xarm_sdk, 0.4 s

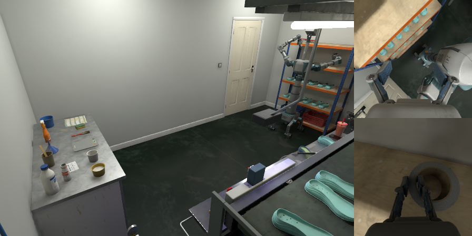R 747 -163 1292, 73 25 -64, 31 -95 -2, 22. L 233 202 1529, 32 -29 -90, -71 -70 -3, 96. Base. Camera -3724 -1817 1972, 49 76 -43, 84 -54 0
right.set_servo_cartesian([747.3, -163.3, 1291.8, -178.5, -50.4, 16.7])
right.set_gripper_position(191)
left.set_servo_cartesian([232.7, 201.7, 1528.7, -178.3, -25.8, -46.3])
left.set_gripper_position(850)
base.move(0.0, 0.0, 0.0)

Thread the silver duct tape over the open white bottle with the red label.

right.set_servo_cartesian([657.2, -195.7, 1296.0, -178.5, -50.0, 17.0])
right.set_gripper_position(5)
left.set_servo_cartesian([231.7, 199.8, 1529.1, -178.2, -25.8, -46.3])
base.move(0.0, -0.1, 0.0)
